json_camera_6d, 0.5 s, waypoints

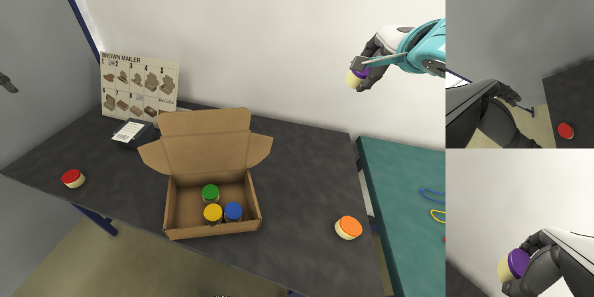R 312 -165 397, 17 26 95, 28 -94 20, 49, tips 15 14 124, 21 79 126, 4 78 125. L -516 -125 390, 10 68 73, 98 -19 4, 85, tips 15 3 125, 21 -97 126, 5 -97 126. Base. Head 4 46. Camera 1374, 0 -69 -72
{"right": {"position": [0.312, -0.165, 0.397], "rotation": [-0.944, -0.235, 0.231, 0.283, -0.937, 0.205], "gripper": 0.049, "thumb": [0.015, 0.014, 0.124], "index": [0.021, 0.079, 0.126], "middle": [0.004, 0.078, 0.125]}, "left": {"position": [-0.516, -0.125, 0.390], "rotation": [-0.159, -0.710, 0.686, 0.982, -0.185, 0.036], "gripper": 0.085, "thumb": [0.015, 0.003, 0.125], "index": [0.021, -0.097, 0.126], "middle": [0.005, -0.097, 0.126]}, "base": [0.000, 0.000, 0.000], "head": [0.072, 0.805]}

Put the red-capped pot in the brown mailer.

{"right": {"position": [0.312, -0.165, 0.397], "rotation": [-0.944, -0.234, 0.231, 0.283, -0.937, 0.205], "gripper": 0.034, "thumb": [0.016, 0.031, 0.121], "index": [0.020, 0.068, 0.124], "middle": [0.004, 0.073, 0.124]}, "left": {"position": [-0.526, 0.011, 0.536], "rotation": [-0.192, -0.706, 0.681, 0.977, -0.204, 0.064], "gripper": 0.085, "thumb": [0.015, 0.003, 0.125], "index": [0.021, -0.097, 0.126], "middle": [0.005, -0.097, 0.126]}, "base": [0.000, 0.000, 0.000], "head": [0.071, 0.804]}
